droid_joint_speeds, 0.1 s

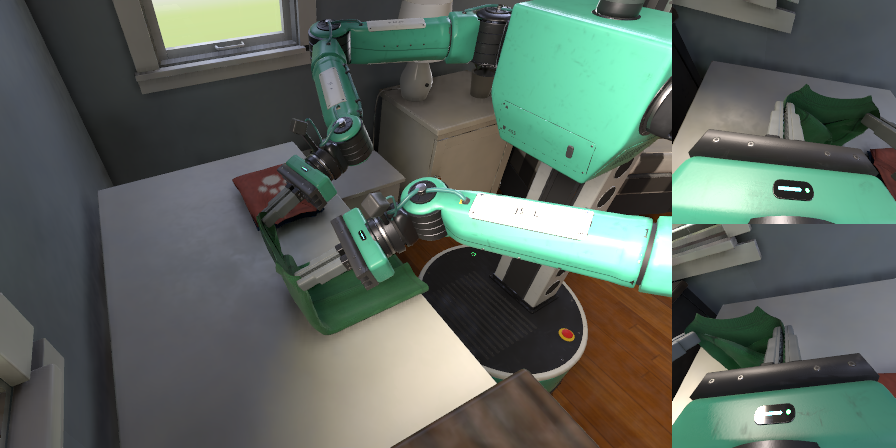R joints 88 31 -98 101 20 -61 90, 759 -79 174, 90 13 -42, 11 -99 -8, 5. L joints 95 33 -106 100 23 -52 93, 766 87 181, 88 -20 -42, -18 -98 8, 4. Torso joints 534. Base. Camera 912 433 628, -37 -64 -67, -87 50 0

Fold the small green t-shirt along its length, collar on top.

[0.03, 0.06, -0.16, 0.28, -0.44, -0.14, 0.36, 0.94, -0.06, 0.12, 0.00, 0.30, -0.47, -0.17, 0.30, 0.95, 0.011, 0.000, 0.000, 0.00]
